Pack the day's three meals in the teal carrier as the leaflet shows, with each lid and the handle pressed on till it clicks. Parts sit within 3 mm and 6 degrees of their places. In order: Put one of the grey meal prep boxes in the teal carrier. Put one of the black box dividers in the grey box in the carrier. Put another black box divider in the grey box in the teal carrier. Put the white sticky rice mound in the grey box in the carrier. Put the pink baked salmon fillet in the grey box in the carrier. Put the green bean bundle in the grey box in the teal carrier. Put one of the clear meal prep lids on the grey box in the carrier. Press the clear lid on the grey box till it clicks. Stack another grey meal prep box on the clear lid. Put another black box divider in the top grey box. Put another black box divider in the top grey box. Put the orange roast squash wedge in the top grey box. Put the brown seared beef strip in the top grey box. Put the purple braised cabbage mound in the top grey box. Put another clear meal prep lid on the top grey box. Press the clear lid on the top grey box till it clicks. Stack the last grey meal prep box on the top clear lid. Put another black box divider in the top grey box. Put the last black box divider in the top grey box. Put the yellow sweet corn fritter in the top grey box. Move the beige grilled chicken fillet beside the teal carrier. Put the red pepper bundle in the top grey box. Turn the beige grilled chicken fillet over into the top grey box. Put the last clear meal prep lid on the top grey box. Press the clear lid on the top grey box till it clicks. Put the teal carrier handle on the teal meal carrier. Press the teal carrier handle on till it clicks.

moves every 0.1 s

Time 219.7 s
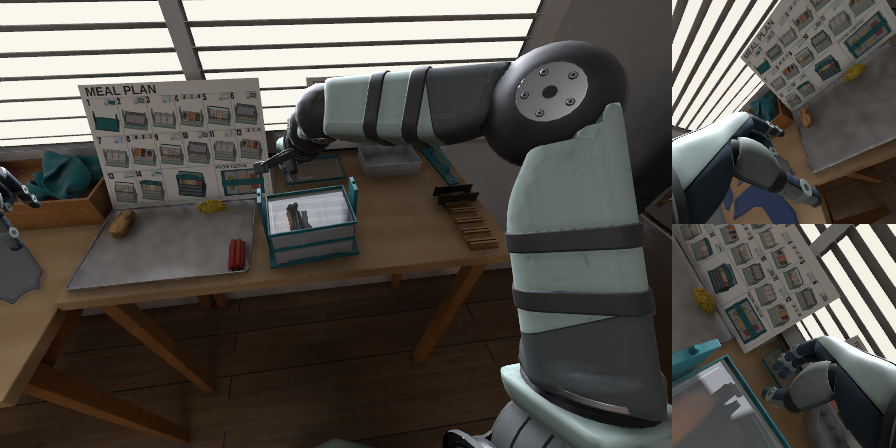C545 R478587370494599513458486590022t513522605i520556605m506556606r492534555e546520302 L393566315500600500544500410054t512506604i513417606m505464562r492466555e423506225 E480546

hold
hold
hold
hold
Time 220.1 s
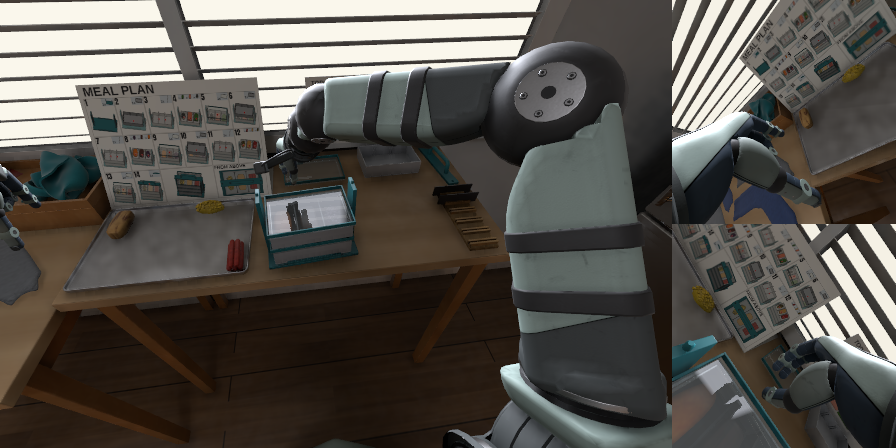C546 R478587370494599513458486590022t513522605i520556605m506556606r492534555e545520302 L393566315500600500544500410054t512506604i513417606m505464562r492466555e422505225 E480546

R511502506501501500500
R522506515501502501500
R532509523502503501500
R538511528502504501500
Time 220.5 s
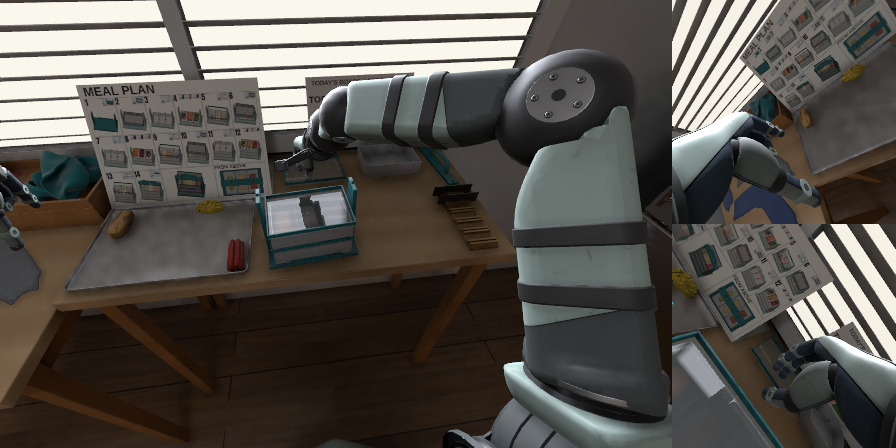C546 R487590378494599515461484591022t513522605i520556605m506556606r492534555e550522304 L393566315500600500544500410054t512506604i513417606m505464562r492466555e422506225 E480546

R541511530503505501500
R542511530503505501500
R541511529503505501500
R541511530502504501500
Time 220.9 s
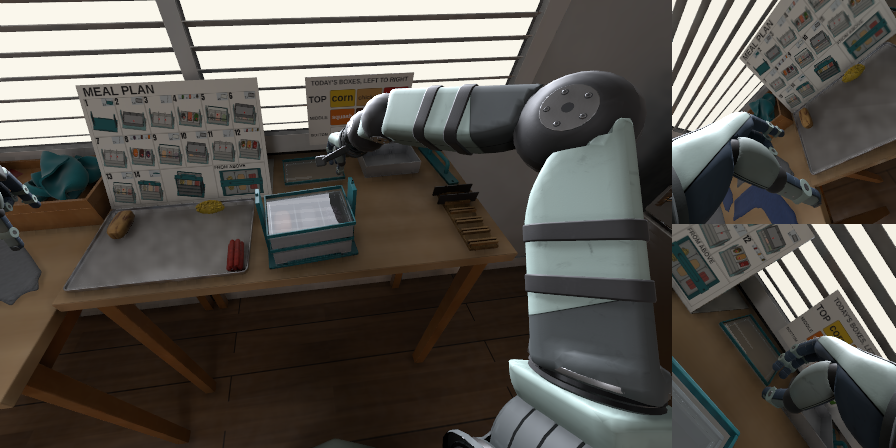C546 R504595392494598519468480592022t513522605i520556605m506556606r492534555e558527308 L393566315500600500544500410054t512506604i513417606m505464562r492466555e422505225 E480546

R541511530502504501500
R540511530503505501500
R540511529503505501500
R540511529503504501500
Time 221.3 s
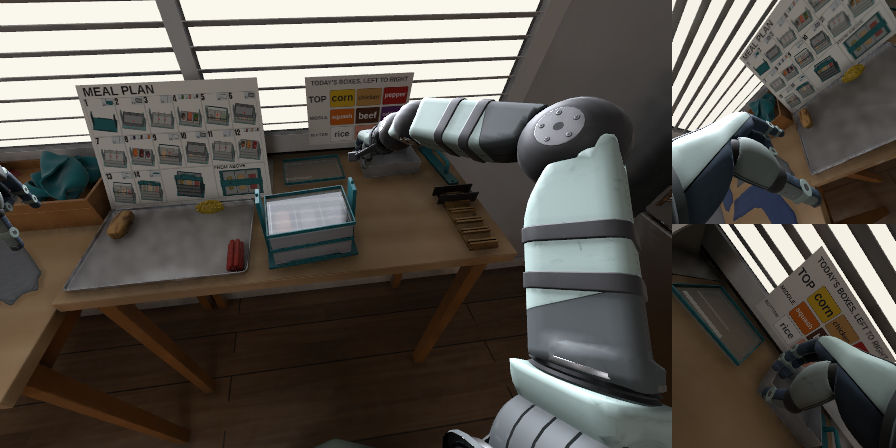C546 R522600405494597523474476594022t513522605i520556605m506556606r492534555e564534311 L393566315500600500544500410054t512506604i513417606m505464562r492466555e422505224 E480546

R540511529503504501500
R540511530503505501500
R540511530503505501500
R537511527503504500500
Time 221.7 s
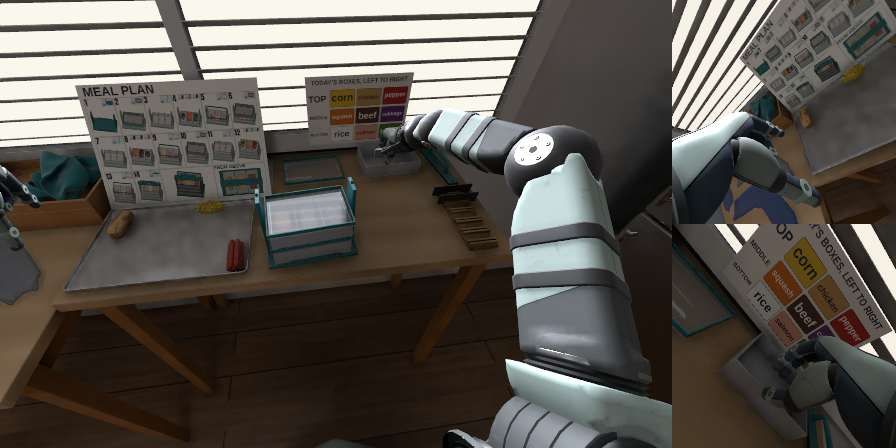C546 R538606419494596527481472594022t513522605i520556605m506556606r492534555e566543316 L392566315500600500544500410054t512506604i513417606m505464562r492466555e422505224 E480546

R527513518502503500500
R514513509
R505508503501501500500
hold
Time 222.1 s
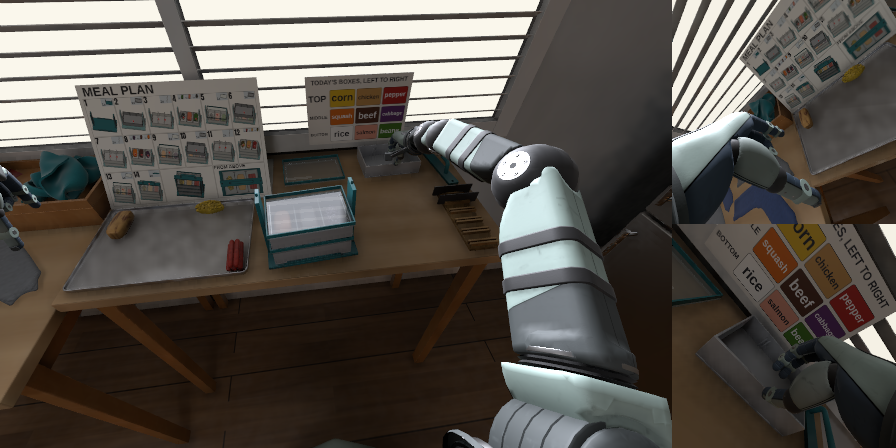C546 R544610423495596528483471594022t513522605i520556605m506556606r492534555e566550318 L393566315499600500544500410054t512506604i513417606m505464562r492466555e422505224 E480546

hold
hold
hold
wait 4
R500506497
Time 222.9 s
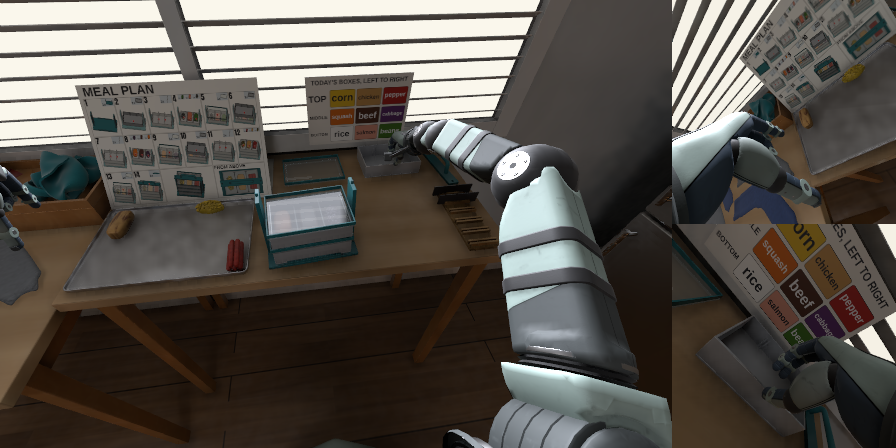C546 R544610423495596529483471594022t513522605i520556605m506556606r492534555e566550319 L393566315500600500544500410054t512506604i513417606m505464562r492466555e422505224 E480546

R500514496
R501517497
R501513498t500503500i500499500m500497500
R500508499t500506500i500496500m500494500
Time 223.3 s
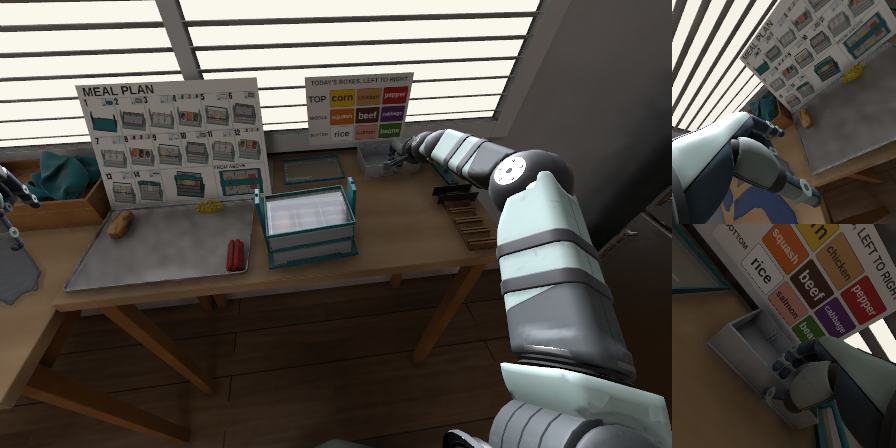C546 R544616422495596529483471594021t513523605i520556605m506556606r492534555e566553319 L392566315499600499544500410054t512506604i513417606m505464562r492466555e422505224 E480546

R499503499
Rt500505500i500495500m500494500
R500500498t500505500i500495500m500494500
Rt500505500i500495500m500494500
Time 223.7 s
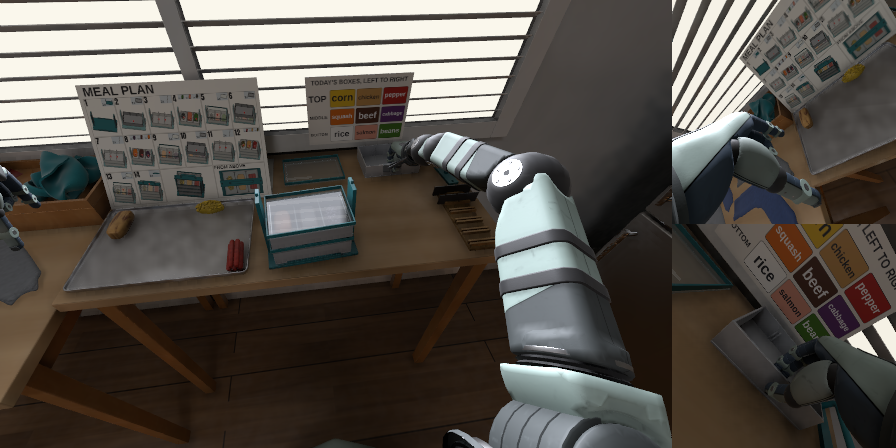C546 R544618423495596529483471594008t513529605i520551605m506548606r492534555e566554320 L393566315499600500544500410054t512506604i513417606m505464562r492466555e422505224 E480546

Rt500505500i500495500m500494499
Rt500505500i500495500m500495499
Rt500501500i500495500m499499499
Rt500503499i499498500m499497499
